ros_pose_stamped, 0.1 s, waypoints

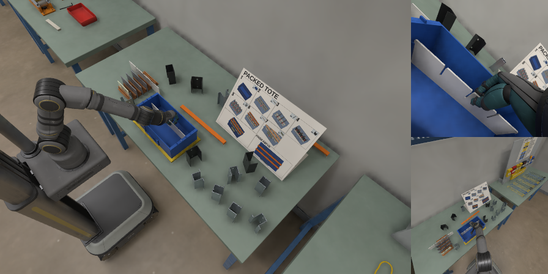R 482 -187 62, 6 4 -100, 100 -5 6, 0, tips 14 35 105, 19 44 105, 2 46 105. Base. Camera 135 -785 1031, 36 38 -85, 73 -68 0
pose: {position: {x: 0.4821, y: -0.1873, z: 0.0620}, orientation: {x: 0.724, y: 0.689, z: 0.036, w: 0.008}}
gripper: {position: 0.0000}
thumb: {thumb_x: 0.0137, thumb_y: 0.0350, thumb_z: 0.1045}
index: {index_x: 0.0190, index_y: 0.0441, index_z: 0.1052}
middle: {middle_x: 0.0023, middle_y: 0.0455, middle_z: 0.1049}
base: {forward: 0.0000, left: 0.0000, turn_left: 0.000}

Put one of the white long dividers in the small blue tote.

pose: {position: {x: 0.4814, y: -0.1869, z: 0.0519}, orientation: {x: 0.720, y: 0.693, z: 0.040, w: 0.008}}
thumb: {thumb_x: 0.0169, thumb_y: 0.0621, thumb_z: 0.0902}
index: {index_x: 0.0151, index_y: 0.0248, index_z: 0.0941}
middle: {middle_x: 0.0033, middle_y: 0.0385, middle_z: 0.1009}
base: {forward: 0.0006, left: 0.0003, turn_left: 0.000}
